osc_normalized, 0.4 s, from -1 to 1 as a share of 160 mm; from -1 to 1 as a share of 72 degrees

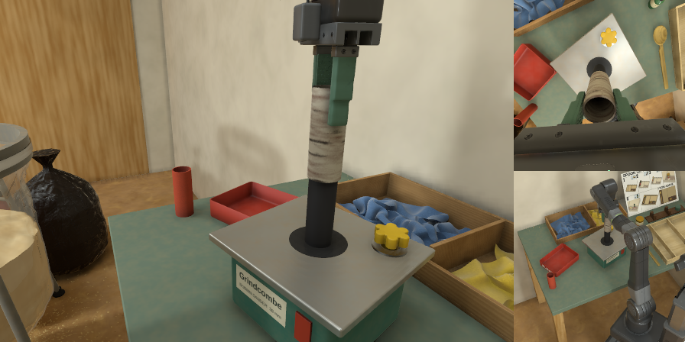R 458 -246 305, 0 0 -100, -70 -72 0, 42. Camera 84 -404 377, 77 54 -35, 58 -82 1

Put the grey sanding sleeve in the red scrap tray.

[0.001, 0.001, 0.199, 0.000, 0.000, 0.000, 0.41]
